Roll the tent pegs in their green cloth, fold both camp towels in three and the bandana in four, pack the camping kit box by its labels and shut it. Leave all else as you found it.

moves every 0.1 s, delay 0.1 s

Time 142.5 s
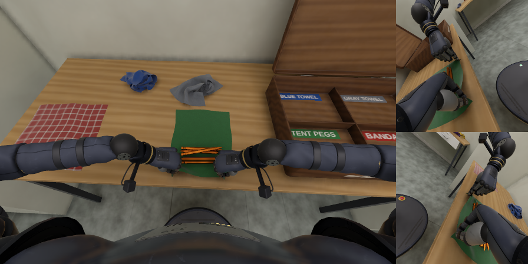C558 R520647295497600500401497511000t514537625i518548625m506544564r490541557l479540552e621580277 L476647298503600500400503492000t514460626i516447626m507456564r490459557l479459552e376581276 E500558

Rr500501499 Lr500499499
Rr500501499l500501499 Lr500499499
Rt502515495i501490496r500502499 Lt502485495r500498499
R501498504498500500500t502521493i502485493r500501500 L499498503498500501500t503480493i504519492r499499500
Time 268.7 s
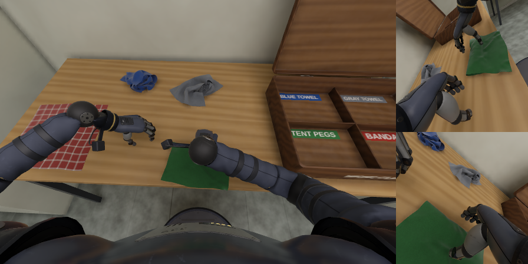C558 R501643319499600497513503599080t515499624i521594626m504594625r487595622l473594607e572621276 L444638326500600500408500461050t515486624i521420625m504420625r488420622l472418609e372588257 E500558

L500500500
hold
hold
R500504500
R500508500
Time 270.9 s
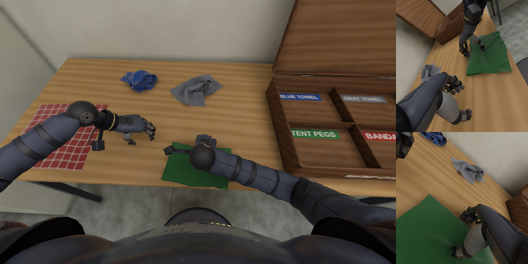C558 R501652319499600498513502599073t515504624i521590625m504592625r487591622l473589609e574622274 L444638326500600500408500461050t515486624i521420625m504420625r488420622l472418609e372588257 E500558

Rt500505500i500496500m500495500r500496500l499496500 L500500500
Ri500495500m500495500r500495500l499495500
Rt500504500i500495500m500495500r500495500l500495500
Rt500504500i500495500m500495500r500495500l500495500
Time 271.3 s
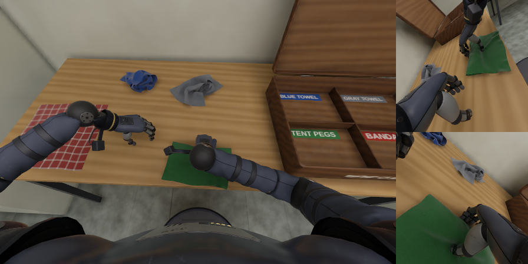C558 R501652319499600498513502599063t515508624i521586625m504588625r487586622l472582609e574622274 L444638326500600500408500461050t515486624i521420625m504420625r488420622l472418609e372588257 E500558

R500502499t500504500i500495500m500495500r500495500l500495500
Rt500504500i500495500m500495500r500495500l500495500
Rt500504500i500495500m500495500r500495500l500495500
Rt500504500i500495500m500495500r500495500l500495500
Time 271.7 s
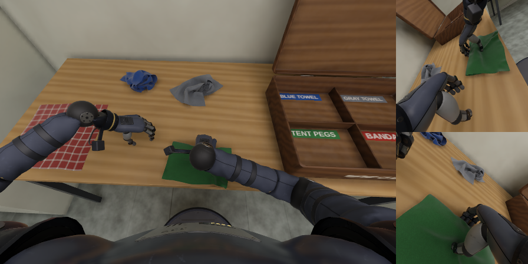C558 R501652319499600498513502599055t515512624i521584625m504582625r487579622l472576609e574622274 L444638326500600500408500461050t515486624i521420625m504420625r488420622l472418609e372588257 E500558

Rt500504500i500495500m500496500r500495500l500495500
Rt500504500i500495500m500495500r500495500l500495500
Rt500505500i500495500r500494500l500495500
Rt500501500i501500500m500495500r500494500l500495500
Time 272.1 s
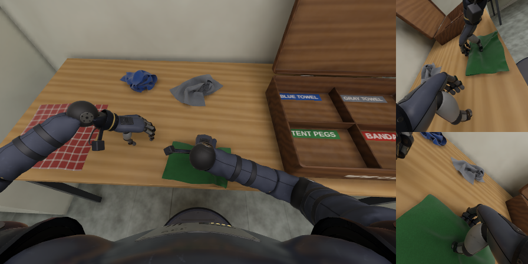C558 R500652319499600498513502599051t515513625i521581625m504578625r487575622l472569609e574622274 L444638326500600500408500461050t515486624i521420625m504420625r488420622l472418609e372588257 E500558

Ri500501500m500495500r500494499l500495500
Rm500495500r500494499l500495500
Rt500501500m500495500r500494500l500495500
Rm500495500l500495500
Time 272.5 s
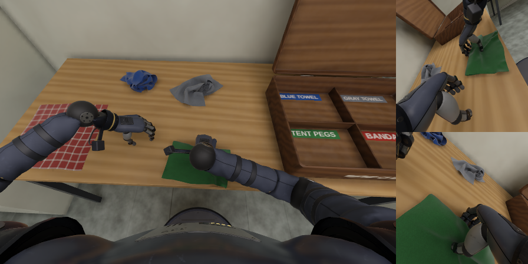C558 R501652319499600498513502599052t516510625i521581625m504575625r487570622l472563609e574622274 L444638326500600500408500461050t515486624i521420625m504420625r488420622l472418609e372588257 E500558

Rm500495500r500494500l500495500
Rm500494500r501493499l501494500
Rt499503500r501492499l501494500
R500503498t499503500m500494500r501493499l500494500
